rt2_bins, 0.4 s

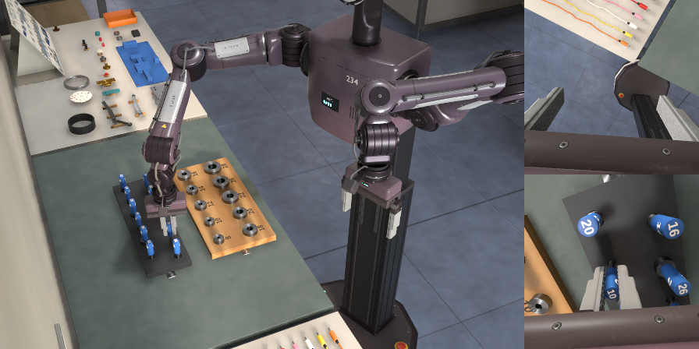R 539 -272 48, 0 1 -100, 82 -57 0, 14. L 429 322 400, 0 0 -100, 0 -100 0, 110. Base. Camera 1320 921 1350, -55 -56 -62, -71 70 -1

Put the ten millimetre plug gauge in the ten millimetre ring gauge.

0 98 133 163 128 128 128 255 128 128 128 128 128 128 0 128 128 128
